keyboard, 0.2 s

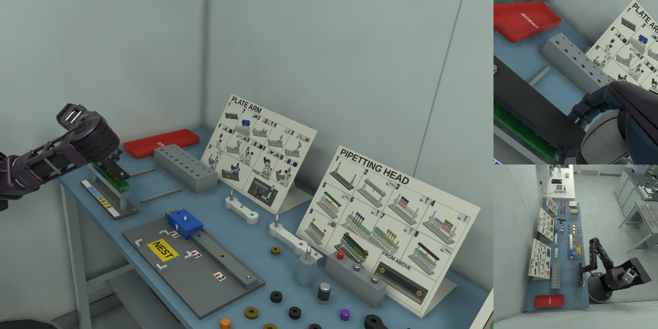R -396 664 1267, 0 100 4, 76 -3 65, 28, tips 12 18 105, 20 59 105, 5 59 105, -8 36 47, -19 36 43. Base. Camera 800, 3 45 89, 100 -7 0

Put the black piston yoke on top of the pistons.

> f1 x15
